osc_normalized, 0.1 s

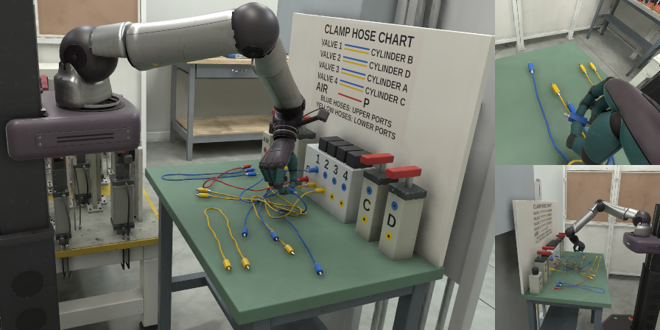R 482 -175 954, 15 -28 -95, -89 -45 -1, 0, tips 18 36 105, 18 58 108, 7 45 63, -10 43 56, -22 42 51. Base. Camera -162 -1027 1393, 49 81 -33, 86 -50 7

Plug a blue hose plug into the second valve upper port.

[0.067, 0.046, 0.014, 0.029, -0.045, 0.186, 1.00, 0.000, 0.000, 0.000, 0.000, 0.000, 0.000, 0.000, 0.000, 0.000, 0.000, 0.000, 0.000, 0.000, 0.000, 0.000, 0.000, 0.000, 0.000]
